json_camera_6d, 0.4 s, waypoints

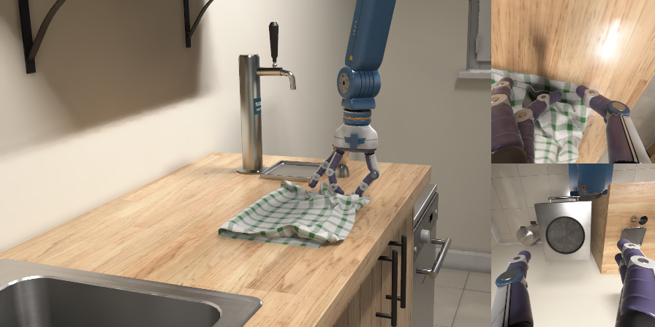R 376 -466 1904, 4 97 23, -40 23 -89, 126, tips 0 -75 146, 12 74 147, -12 74 147. L 233 57 1486, -1 97 25, 97 7 -24, 54, tips 0 13 146, 12 -90 138, -12 -25 146. Camera 1340, -4 -97 -23
{"right": {"position": [0.376, -0.466, 1.904], "rotation": [0.914, 0.060, -0.402, -0.405, 0.228, -0.885], "gripper": 0.126, "thumb": [0.000, -0.075, 0.146], "index": [0.012, 0.074, 0.147], "middle": [-0.012, 0.074, 0.147]}, "left": {"position": [0.233, 0.057, 1.486], "rotation": [0.248, -0.238, 0.939, 0.969, 0.073, -0.238], "gripper": 0.054, "thumb": [0.000, 0.013, 0.146], "index": [0.012, -0.090, 0.138], "middle": [-0.012, -0.025, 0.146]}}

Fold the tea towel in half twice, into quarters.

{"right": {"position": [0.375, -0.466, 1.904], "rotation": [0.913, 0.060, -0.402, -0.405, 0.228, -0.885], "gripper": 0.126, "thumb": [0.000, -0.075, 0.146], "index": [0.012, 0.074, 0.147], "middle": [-0.012, 0.074, 0.147]}, "left": {"position": [0.233, 0.058, 1.487], "rotation": [0.246, -0.238, 0.940, 0.969, 0.073, -0.235], "gripper": 0.061, "thumb": [0.000, 0.013, 0.146], "index": [0.012, -0.090, 0.138], "middle": [-0.012, -0.037, 0.147]}}
